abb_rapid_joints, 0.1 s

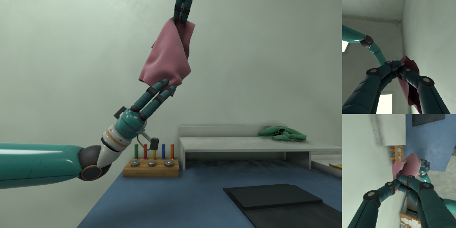R joints 133 41 -65 56 -75 101 50, 513 -28 1379, 36 24 -90, -93 0 -37, 0, tips 0 -6 146, 12 6 147, -12 5 148. L joints 63 47 -67 95 52 59 -60, 478 10 1170, 12 -68 72, 99 10 -7, 0, tips 0 5 146, 12 -4 148, -12 -5 147. Torso joints 480. Base. Head 0 0. Camera 198 0 1107, 100 0 0, 0 -100 0
T_ROB_R: MoveAbsJ [133.1,40.6,-64.7,56.1,-75.4,101.3,50.1], vmax, fine, tool0;
T_ROB_R: g_MoveTo 0.0;
T_ROB_R: Set_thumb [0.0,-6.1,146.4];
T_ROB_R: Set_index [11.5,5.9,147.2];
T_ROB_R: Set_middle [-11.5,5.4,148.0];
T_ROB_L: MoveAbsJ [62.7,47.0,-67.4,94.5,51.6,59.1,-60.1], vmax, fine, tool0;
T_ROB_L: g_MoveTo 0.0;
T_ROB_L: Set_thumb [0.0,5.4,146.3];
T_ROB_L: Set_index [11.5,-3.8,147.7];
T_ROB_L: Set_middle [-11.5,-5.3,147.4];
Set_torso [479.6];
Set_base [0.0,0.0,0.0];
Set_head [0.0,0.0];

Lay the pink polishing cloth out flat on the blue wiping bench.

T_ROB_R: MoveAbsJ [131.1,43.0,-63.5,59.7,-74.4,99.5,51.9], vmax, fine, tool0;
T_ROB_R: Set_thumb [0.0,10.2,138.7];
T_ROB_R: Set_index [11.5,-4.7,141.6];
T_ROB_R: Set_middle [-11.5,-7.8,141.8];
T_ROB_L: MoveAbsJ [65.1,54.3,-68.5,98.9,50.9,53.1,-57.1], vmax, fine, tool0;
T_ROB_L: Set_thumb [0.0,-12.8,136.7];
T_ROB_L: Set_index [11.5,11.6,140.0];
T_ROB_L: Set_middle [-11.5,8.2,140.7];
